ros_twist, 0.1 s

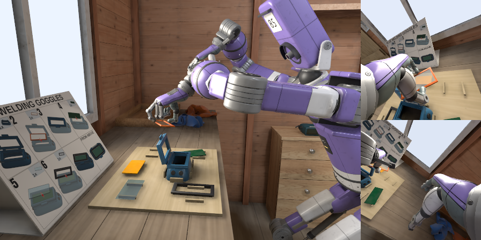R 479 -200 304, 0 0 -100, 100 0 0, 96, tips 15 -12 123, 21 106 124, 4 106 125, -13 107 122. L 631 40 150, 19 -1 -98, -87 -46 -16, 28, tips 17 -18 107, 16 -78 108, 6 -45 63, -10 -43 56. Camera 502 907 365, 7 -97 -23, -100 -7 0

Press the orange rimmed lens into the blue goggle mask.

right_twist: {linear: {x: 0.000, y: 0.000, z: 0.000}, angular: {x: 0.00, y: 0.00, z: 0.00}}
right_gripper: {position: 0.096}
right_thumb: {thumb_x: 0.000, thumb_y: 0.000, thumb_z: 0.000}
right_index: {index_x: 0.000, index_y: 0.000, index_z: 0.000}
right_middle: {middle_x: 0.000, middle_y: 0.000, middle_z: 0.000}
right_ring: {ring_x: 0.000, ring_y: 0.000, ring_z: 0.000}
left_twist: {linear: {x: -0.105, y: 0.106, z: 0.000}, angular: {x: 0.17, y: -0.17, z: -0.69}}
left_gripper: {position: 0.013}
left_thumb: {thumb_x: 0.000, thumb_y: 0.000, thumb_z: 0.000}
left_index: {index_x: 0.000, index_y: 0.000, index_z: 0.000}
left_middle: {middle_x: 0.000, middle_y: 0.000, middle_z: 0.000}
left_ring: {ring_x: 0.000, ring_y: 0.000, ring_z: 0.000}
